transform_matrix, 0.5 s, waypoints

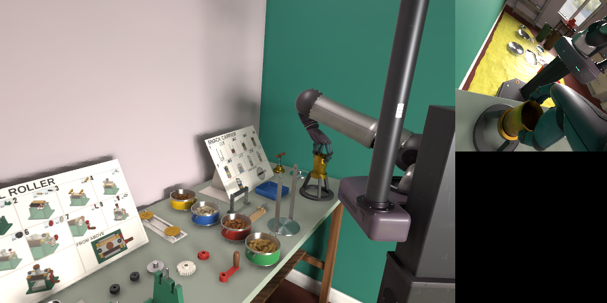R 519 118 184, 1 -1 -100, -86 -51 0, 49, tips 15 14 124, 25 79 125, 5 79 125, -10 43 56, -22 41 51. Base. Camera -717 520 582, 95 2 -30, 3 -100 2
matrix: 0.507 -0.862 0.008 0.519 -0.862 -0.507 -0.007 0.118 0.010 -0.004 -1.000 0.184; gripper: 0.049; thumb: 0.015 0.014 0.124; index: 0.025 0.079 0.125; middle: 0.005 0.079 0.125; ring: -0.010 0.043 0.056; little: -0.022 0.041 0.051
base: 0.000 0.000 0.000

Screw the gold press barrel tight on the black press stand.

matrix: 0.165 -0.986 0.001 0.518 -0.986 -0.165 0.002 0.118 -0.002 -0.001 -1.000 0.183; gripper: 0.034; thumb: 0.019 0.049 0.114; index: 0.022 0.059 0.122; middle: 0.006 0.061 0.121; ring: -0.010 0.044 0.055
